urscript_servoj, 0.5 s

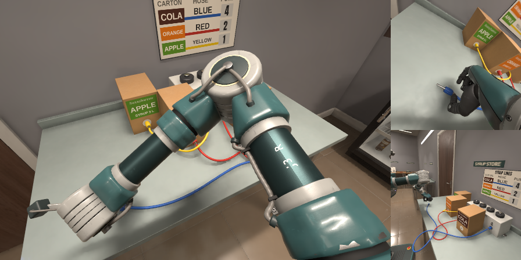R joints 102 -1 -114 115 -123 82 -47, 406 150 907, 1 8 -100, 99 -11 0, 18, tips 17 24 106, 17 70 107, 7 44 75, -10 40 66, -21 39 60. Torso joints 680. Base. Head -11 43. Camera 135 -17 1407, 72 -14 -68, -20 -98 0
servoj([1.7822, -0.0248, -1.9857, 2.0136, -2.1446, 1.4352, -0.8283])
rq_move(208)
set_thumb([0.017, 0.024, 0.106])
set_index([0.017, 0.070, 0.107])
set_middle([0.007, 0.044, 0.075])
set_ring([-0.010, 0.040, 0.066])
set_little([-0.021, 0.039, 0.060])
set_torso([0.680])
set_base([0.000, 0.000, 0.0000])
set_head([-0.1982, 0.7493])

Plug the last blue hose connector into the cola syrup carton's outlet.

servoj([1.6496, -0.0203, -2.0402, 1.9626, -2.2775, 1.4373, -0.8160])
rq_move(207)
set_thumb([0.017, 0.024, 0.107])
set_middle([0.007, 0.044, 0.074])
set_little([-0.021, 0.039, 0.059])
set_head([-0.1971, 0.7496])
